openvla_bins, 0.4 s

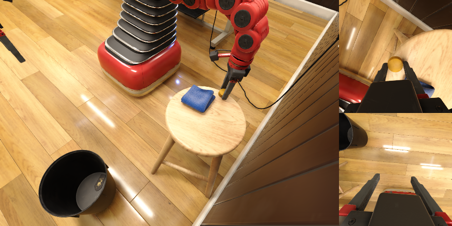R -539 -210 591, -5 55 84, -75 -57 33, 80. L 211 -82 655, -5 55 84, -10 83 -55, 39. Camera 957, 5 -55 -83

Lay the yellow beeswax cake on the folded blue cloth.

128 128 128 128 128 128 255 121 112 98 128 128 128 118
